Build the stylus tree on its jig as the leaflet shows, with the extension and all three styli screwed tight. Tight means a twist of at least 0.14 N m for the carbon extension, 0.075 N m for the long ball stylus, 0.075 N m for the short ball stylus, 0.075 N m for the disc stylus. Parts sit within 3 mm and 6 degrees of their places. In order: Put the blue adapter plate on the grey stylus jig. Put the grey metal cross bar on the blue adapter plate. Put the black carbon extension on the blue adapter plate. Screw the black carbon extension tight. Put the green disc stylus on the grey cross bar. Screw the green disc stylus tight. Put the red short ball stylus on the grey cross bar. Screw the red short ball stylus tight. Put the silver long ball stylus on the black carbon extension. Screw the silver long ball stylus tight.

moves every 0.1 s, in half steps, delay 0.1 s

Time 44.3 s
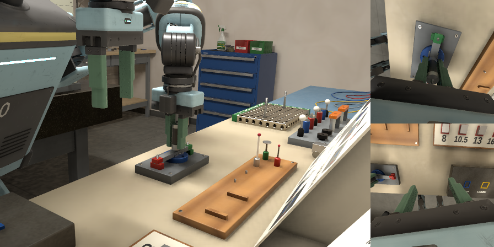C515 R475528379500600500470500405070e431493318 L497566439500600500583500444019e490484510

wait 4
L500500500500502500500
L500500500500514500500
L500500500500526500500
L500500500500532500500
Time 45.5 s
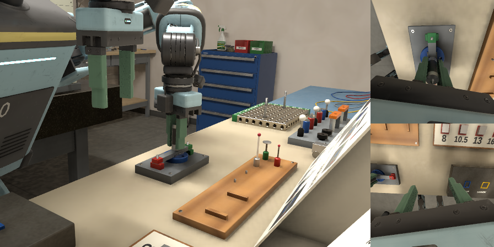C515 R475528379500600500470500405070e431493318 L497566439500600500562500422019e491486511

L500500500500530500500
L500500500500530500500
L500500500500530500500
L500500500500530500500
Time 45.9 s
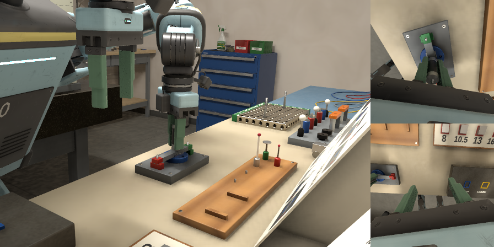C515 R475528379500600500470500405070e431493318 L497566439500600500542500409019e492488512

L500500500500532500500
L502500500500532500500
L502500500500530500500
L500500500500530500500
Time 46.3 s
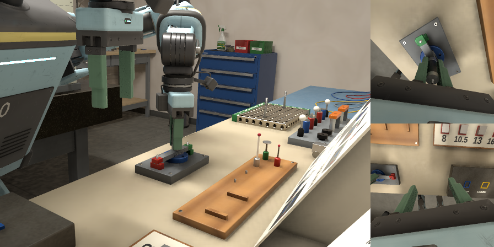C515 R475528379500600500470500405070e431493318 L497566439500600500520500402019e493490513

L500500500500530500500
L500500500500530500500
L500500500500528500500
hold
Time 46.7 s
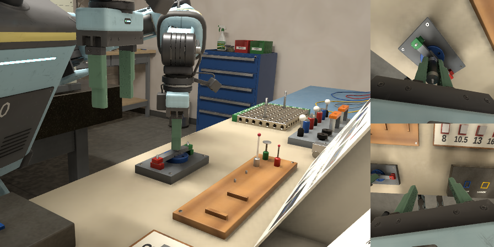C515 R475528379500600500470500405070e431493318 L497566438500600500498500400019e493492513

hold
L500500500500502500500
L500500500500522500500
L500500500500552500500
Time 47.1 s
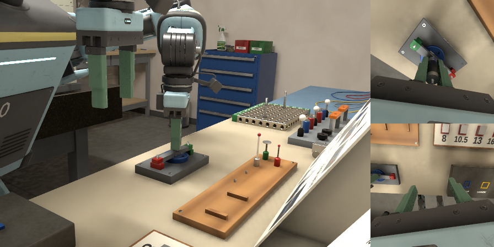C515 R475528379500600500470500405070e431493318 L497566438500600500491500400019e493492513

L500500500500570500500
L500500500500574500500
L500500500500574500500
L500500500500574500500
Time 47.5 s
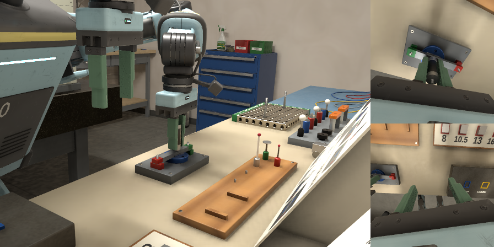C515 R475528379500600500470500405070e431493318 L497566438500600500449500414019e494495514

L500500500500574500500
L500500500500566500500
L500500500500538500500
hold
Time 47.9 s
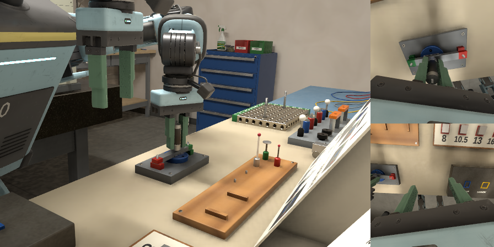C515 R475528379500600500470500405070e431493318 L497566438500600500411500454019e495498515

hold
L500500500500500500515
L500500500500500500512
hold
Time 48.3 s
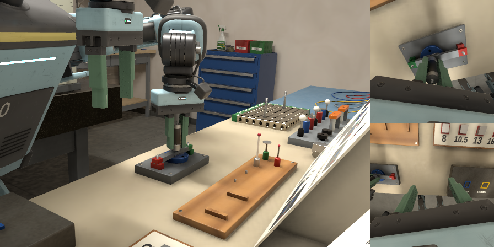C515 R475528379500600500470500405070e431493318 L497566438500600500410500456028e495498515

hold
hold
L500500500500488500500
L500500500500450500500
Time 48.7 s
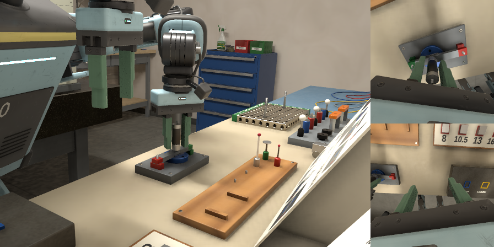C515 R475528379500600500470500405070e431493318 L497566438500600500412500453031e495498515

L500500500500416500500
L500500500500402500500
L500500500500400500500
L500500500500400500500
